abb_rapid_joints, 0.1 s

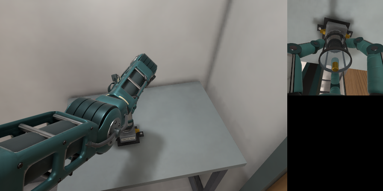R joints 49 46 40 39 -96 78, 465 -342 132, -1 1 -100, -59 -81 0, 47, tips 0 -32 151, 28 16 152, -27 16 151. Torso joints 844. Base. Camera 13 -185 716, 63 -33 -71, -47 -88 -1
MoveAbsJ [49.2,46.0,40.2,38.8,-95.9,78.0], vmax, fine, tool0;
g_MoveTo 47.2;
Set_thumb [0.0,-31.7,151.3];
Set_index [28.1,16.2,151.7];
Set_middle [-27.3,15.8,151.3];
Set_torso [843.5];
Set_base [0.0,0.0,0.0];

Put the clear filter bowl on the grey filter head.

MoveAbsJ [49.2,48.4,29.9,38.6,-89.5,72.9], vmax, fine, tool0;
g_MoveTo 32.4;
Set_thumb [0.0,0.4,135.0];
Set_index [-11.6,-6.8,124.9];
Set_middle [11.1,-6.3,125.7];
Set_base [-0.1,0.0,0.0];
